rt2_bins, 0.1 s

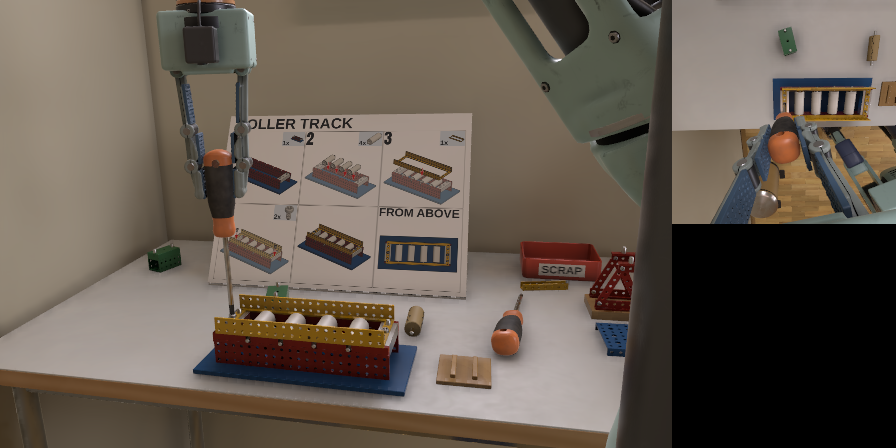R 480 268 225, 0 0 -100, -21 -98 0, 31. Base. Camera -208 274 347, 95 -19 -26, -21 -98 -3

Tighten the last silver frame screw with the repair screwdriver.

0 128 128 128 128 128 83 215 128 128 128
